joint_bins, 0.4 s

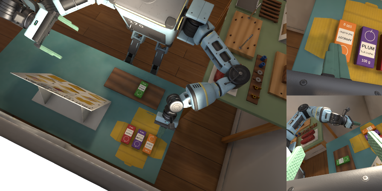R joints 109 34 -33 80 -56 87 -17, 533 -140 490, -5 94 -33, 95 -5 -30, 110. L joints 117 62 -106 110 -135 56 71, 599 340 98, 64 6 -76, 9 -100 0, 0. Torso joints 398. Base. Camera 825 254 1069, -37 -9 -93, -43 90 9

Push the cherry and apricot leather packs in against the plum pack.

128 128 128 128 128 128 128 255 128 128 128 128 128 128 128 0 128 142 155 121
